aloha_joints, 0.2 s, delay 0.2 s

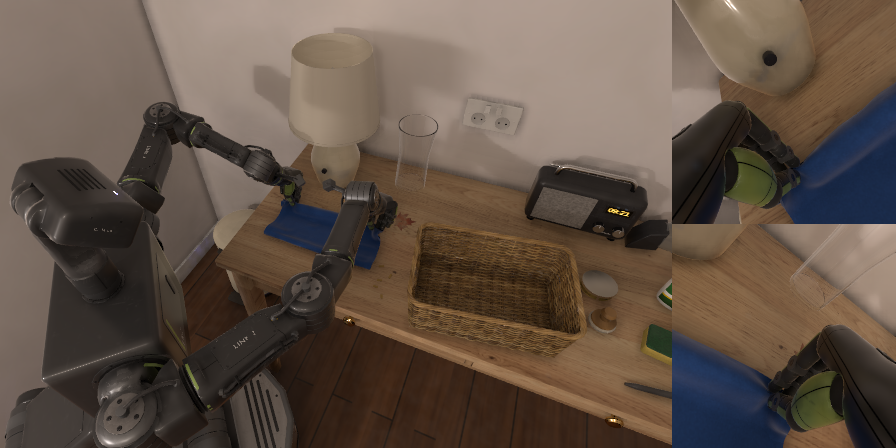R joints 92 -14 -90 37 -99 55 -163, 617 172 43, 0 0 -100, 79 61 0, 0, tips 15 35 124, 21 48 125, 3 47 125, -12 47 121, -27 49 110. L joints 119 69 -120 124 60 -86 99, 442 349 42, 0 -1 -100, -74 -67 1, 0, tips 16 -35 124, 21 -49 125, 4 -48 126, -13 -47 122, -28 -49 110. Torso joints 226. Camera 263 -506 863, 23 64 -73, 93 -36 -3
[2.073, 1.197, -2.096, 2.173, 1.046, -1.500, 1.726, 0.00, 0.016, -0.035, 0.124, 0.021, -0.049, 0.125, 0.004, -0.048, 0.126, -0.013, -0.047, 0.122, -0.028, -0.049, 0.110, 1.602, -0.251, -1.572, 0.644, -1.722, 0.965, -2.850, 0.00, 0.015, 0.035, 0.124, 0.021, 0.048, 0.125, 0.003, 0.047, 0.125, -0.012, 0.047, 0.121, -0.027, 0.049, 0.110, 0.226]

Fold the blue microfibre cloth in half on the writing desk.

[2.200, 1.162, -2.027, 2.236, 1.251, -1.639, 1.752, 0.00, 0.020, -0.075, 0.102, 0.018, -0.025, 0.113, 0.005, -0.035, 0.119, -0.013, -0.047, 0.122, -0.028, -0.050, 0.110, 1.701, -0.111, -1.543, 0.885, -1.682, 1.094, -2.780, 0.00, 0.021, 0.076, 0.102, 0.018, 0.025, 0.113, 0.005, 0.036, 0.119, -0.012, 0.047, 0.121, -0.027, 0.049, 0.110, 0.226]
